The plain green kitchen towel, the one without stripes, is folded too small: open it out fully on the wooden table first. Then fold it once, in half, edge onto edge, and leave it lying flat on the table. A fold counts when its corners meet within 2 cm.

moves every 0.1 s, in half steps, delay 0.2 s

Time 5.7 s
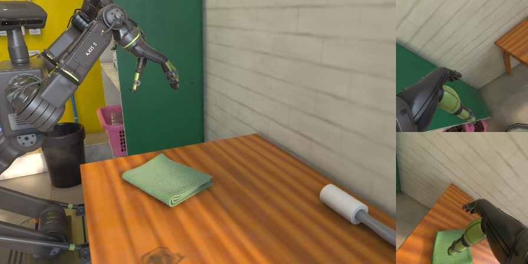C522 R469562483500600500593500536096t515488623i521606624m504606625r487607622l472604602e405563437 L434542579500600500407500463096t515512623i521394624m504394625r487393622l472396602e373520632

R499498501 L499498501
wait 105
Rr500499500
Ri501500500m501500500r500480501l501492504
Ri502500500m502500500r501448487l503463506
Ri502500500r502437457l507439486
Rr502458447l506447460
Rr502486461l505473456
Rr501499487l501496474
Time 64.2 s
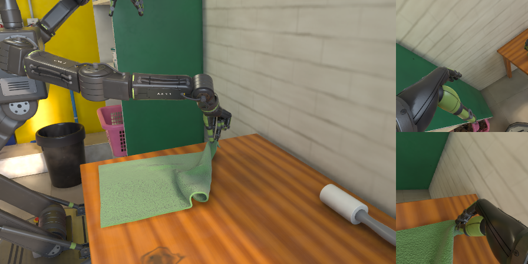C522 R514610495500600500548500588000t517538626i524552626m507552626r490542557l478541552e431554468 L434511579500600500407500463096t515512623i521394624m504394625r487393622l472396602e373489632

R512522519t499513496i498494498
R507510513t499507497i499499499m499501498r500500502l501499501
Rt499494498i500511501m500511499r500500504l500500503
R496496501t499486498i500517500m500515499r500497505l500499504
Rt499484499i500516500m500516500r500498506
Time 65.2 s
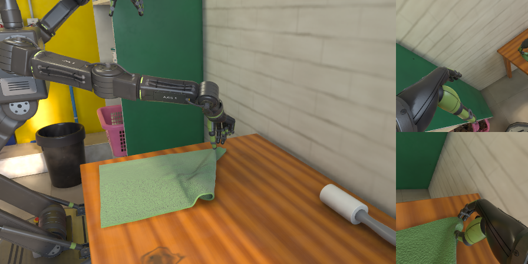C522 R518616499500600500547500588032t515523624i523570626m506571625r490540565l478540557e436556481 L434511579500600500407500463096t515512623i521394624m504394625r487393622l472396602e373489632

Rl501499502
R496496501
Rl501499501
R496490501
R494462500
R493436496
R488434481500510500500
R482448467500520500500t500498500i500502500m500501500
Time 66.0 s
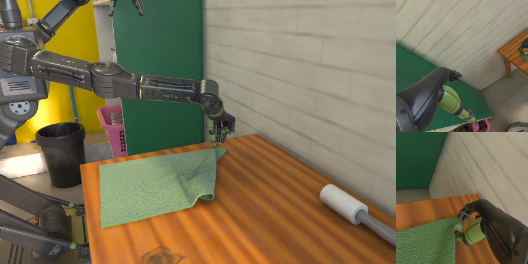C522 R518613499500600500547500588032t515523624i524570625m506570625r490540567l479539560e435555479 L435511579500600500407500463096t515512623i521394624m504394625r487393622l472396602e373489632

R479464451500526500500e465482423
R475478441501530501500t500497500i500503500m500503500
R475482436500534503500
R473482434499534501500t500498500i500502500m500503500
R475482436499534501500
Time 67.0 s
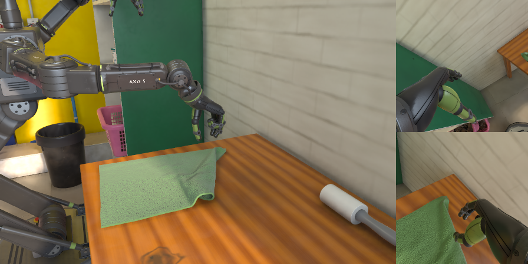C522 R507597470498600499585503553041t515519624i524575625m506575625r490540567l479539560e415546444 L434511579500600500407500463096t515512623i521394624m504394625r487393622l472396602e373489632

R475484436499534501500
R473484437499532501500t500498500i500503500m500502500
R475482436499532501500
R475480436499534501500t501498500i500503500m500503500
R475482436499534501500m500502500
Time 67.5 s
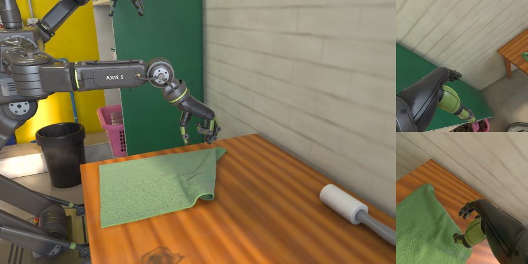C522 R500594452496600500597504523047t514516624i524578625m506578625r490540567l479539560e404543436 L434511579500600500407500463096t515512623i521394624m504394625r487393622l472396602e373489632

R476484440499532501500
R483488461499520501500t500499500
R492494486
R499496499500502500500
hold
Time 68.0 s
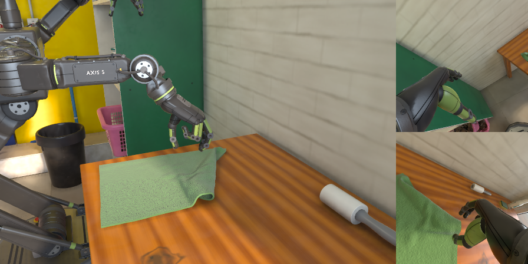C522 R495590436495600500600505495051t515514624i524580625m507580625r490540567l479539560e397541431 L434511579500600500407500463096t515512623i521394624m504394625r487393622l472396602e373489632

hold
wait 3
R496496501
hold
hold
hold
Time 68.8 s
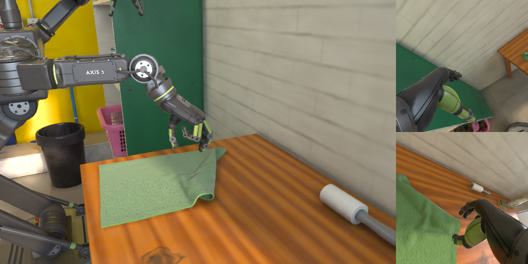C522 R495590436495600500600505494052t515514624i524580625m507580625r490540567l479539560e397541431 L434511579500600500407500463096t515512623i521394624m504394625r487393622l472396602e373489632

R517530512500502497500t500502500i499499500m500499500r500501499
R536564523500504494500t500507500i499497500m500497500r500501498l500500498
R545578527500506494500t500505500i500495500m500495500r500501500l499500500
R542574524497506494500t500504500i500495500m500495500l500500501
R528560518497504494500t500504500i500496500m500495500r500500501l500500501
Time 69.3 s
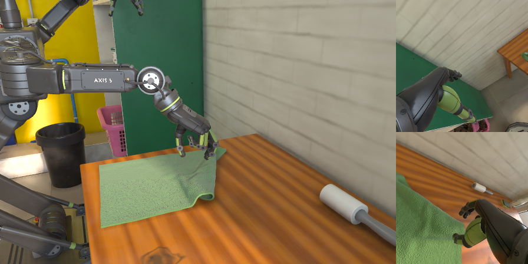C522 R500599439497600501600503492046t515517624i523579625m506578625r490540565l479539559e401543433 L434511579500600500407500463096t515512623i521394624m504394625r487393622l472396602e373489632

R514544512i500495500m500495500e519508515
R504534504500502497500t500499500i501500500m499500500
R500528503t500504500i500498500m500498500r500500499l500500499
R496530501t500501500i500498500r500499500l501500500
R499526501t500504500r500500499
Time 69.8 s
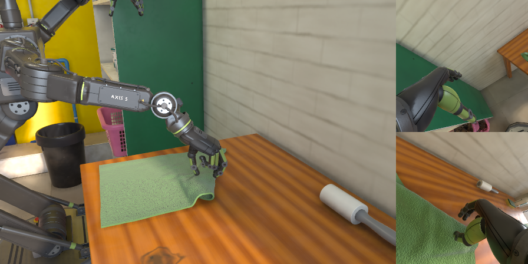C522 R506614442500600500599500489037t515521624i524573625m506573625r490541566l478539560e408547438 L434511579500600500407500463096t515512623i521394624m504394625r487393622l472396602e373489632

R497518500t499500500i500501500m500501500r499500500
R496506501i500500501m500500501
Rt500499500i500499500
Ri500499500m500499500
hold
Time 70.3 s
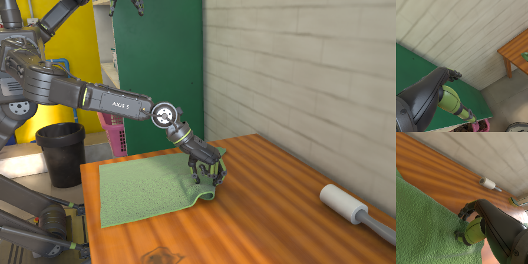C522 R506619442500600500599500489034t515523624i524572626m506572626r490540566l479539560e409549439 L434511579500600500407500463096t515512623i521394624m504394625r487393622l472396602e373489632

R499498501t500504500i500495500m500494499
Rm500495500r501500500
Rt500504500i500495500m500495500
Rt500504500i500494500m500495500
Rt500504500i500495500m500495500
Rt500504500i500494500m500495500
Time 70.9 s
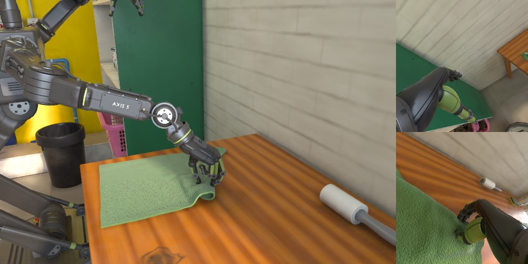C522 R506619442500600500599500489026t515526624i524566625m506566625r490540566l479539560e409549440 L434511579500600500407500463096t515512623i521394624m504394625r487393622l472396602e373489632

Rt500505500i500494500m500495500
Rt500505500i500494500m500495500
Rt500505500i500494500m500495500
Rt500505500i500494500m500495500
Rt500506500i500494500m500495500
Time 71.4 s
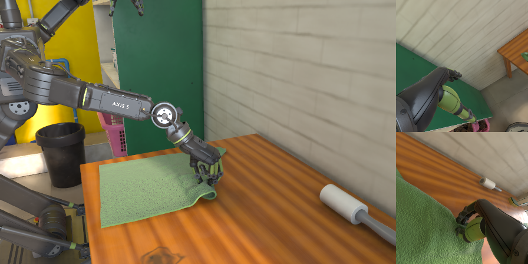C522 R506619442500600500599500489013t515531625i524558626m506559625r491540566l479539560e409549440 L434511579500600500407500463096t515512623i521394624m504394625r487393622l472396602e373489632

Rt500506500i500493499m500494500
Rt500508499i499494498m500494499
Rt500504499m500492499
Rt501510497i498496498m499495497
Rt501515496i498495498m499493496r500500497l500500498
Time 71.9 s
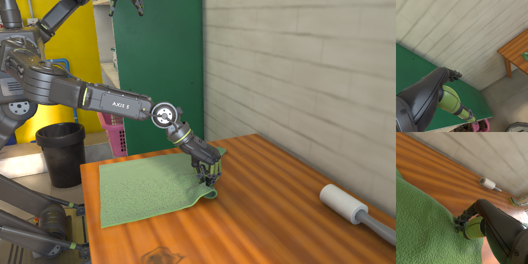C522 R506619442500600500599500489003t515534626i525550626m507553627r491540566l479539560e409549440 L434511579500600500407500463096t515512623i521394624m504394625r487393622l472396602e373489632

Rl500500497
hold
Rr499500497l501500497
hold
Rr500500497l500500498
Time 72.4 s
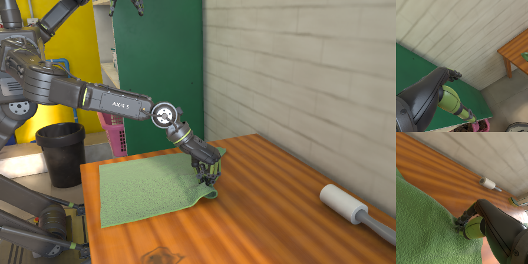C522 R506619442500600500599500489002t514534626i523548625m507552627r491540563l479539557e409549440 L434511579500600500407500463096t515512623i521394624m504394625r487393622l472396602e373489632

R499480501r500501497l500501498
R497448503
R493426504499500493500l500501498
R488420511499500482500r500501498
R483424517496500473500l500501499
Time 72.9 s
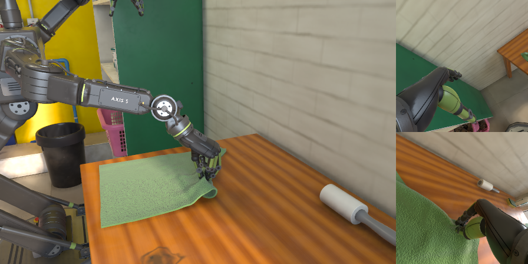C522 R506615442500600500599500489002t514534626i523548625m507552627r490541559l479540554e408548439 L435511579500600500407500463096t515512623i521394624m504394625r487393622l472396602e373489632

R480428519497500467500r500501499
R480430522497500465500
R480432522498500466500
R481430524498500466500
R480432522497500465500
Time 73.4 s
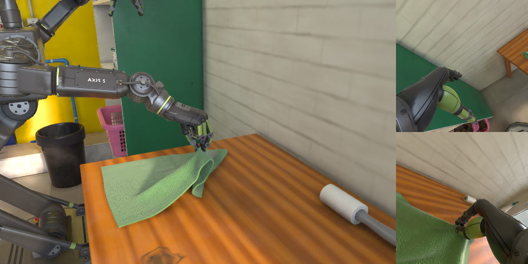C522 R503593446529596496595471489001t514534626i523548625m507553627r490542557l478541552e395542430 L434511579500600500407500463096t515512623i521394624m504394625r487393622l472396602e373489632

R484446518498500472500
R491470511499498484500
R497490503
R499496501500500500500
hold
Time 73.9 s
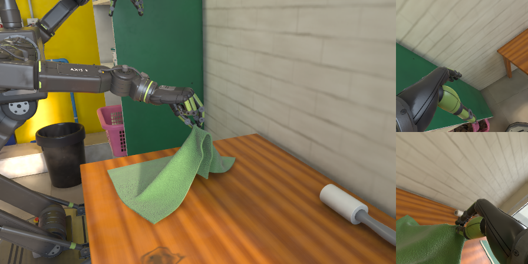C522 R500580450550587495586450491001t514534626i523548625m507553627r490542557l478541552e385538426 L434511579500600500407500463096t515512623i521394624m504394625r487393622l472396602e373489632

Ri499495498
hold
hold
hold
hold
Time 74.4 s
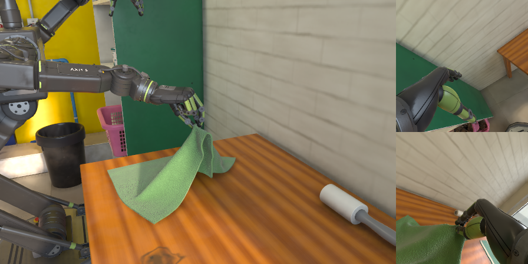C522 R500580450550587495586450490001t514534626i524548625m507553627r490542557l478541552e385538426 L434511579500600500407500463096t515512623i521394624m504394625r487393622l472396602e373489632

hold
hold
hold
hold
hold
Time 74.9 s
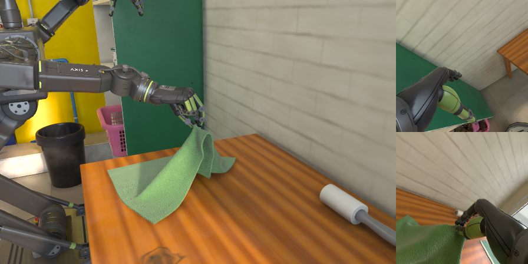C522 R500580450550587495586450490001t514534626i524548625m507553627r490542557l478541552e385538426 L434511579500600500407500463096t515512623i521394624m504394625r487393622l472396602e373489632

hold
hold
hold
hold
hold
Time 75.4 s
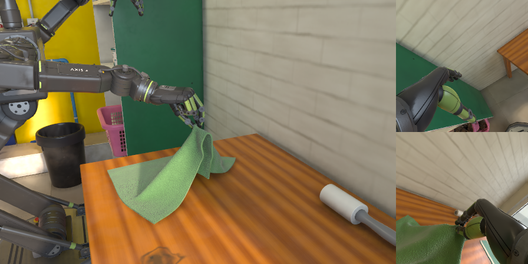C522 R500580450550587495586450490001t514534626i524548625m507553627r490542557l478541552e385538426 L434511579500600500407500463096t515512623i521394624m504394625r487393622l472396602e373489632

hold
hold
hold
hold
hold
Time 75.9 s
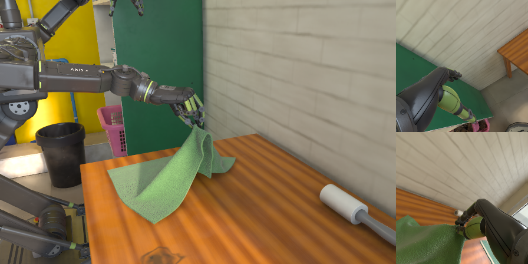C522 R500580450550587495586450490001t514534626i524548625m507553627r490542557l478541552e385538426 L434511579500600500407500463096t515512623i521394624m504394625r487393622l472396602e373489632

hold
hold
hold
hold
hold
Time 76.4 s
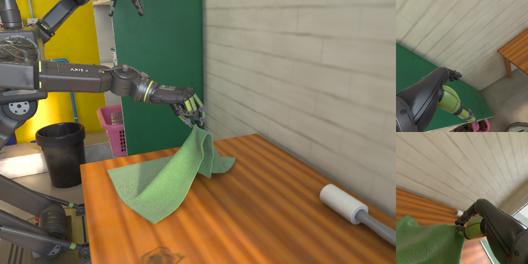C522 R500580450550587495586450490001t514534626i524548625m507553627r490542557l478541552e385538426 L434511579500600500407500463096t515512623i521394624m504394625r487393622l472396602e373489632

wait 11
R486514502
R474530502
R470536501
R469536499
R469536502
R469538502
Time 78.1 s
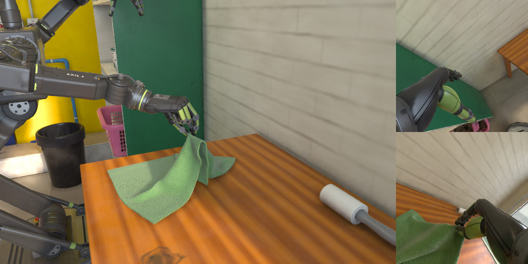C522 R496587450550587495586450491001t514534626i524548625m507553627r490542557l478541552e383538426 L434511579500600500407500463096t515512623i521394624m504394625r487393622l472396602e373489632

R472536502
R473534504e490508496
R480522502
R489510500
hold
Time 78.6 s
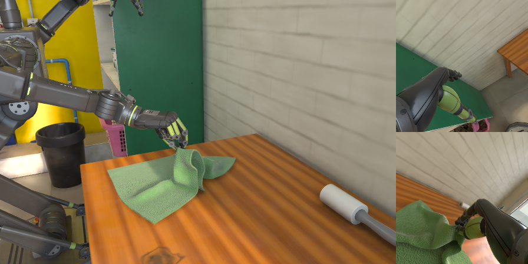C522 R488597451550587495586450491001t514534626i524548625m507553627r490542557l478541552e380538425 L434511579500600500407500463096t515512623i521394624m504394625r487393622l472396602e373489632

R499500501
hold
hold
hold
R514480498497504489500
R533466494496508476500
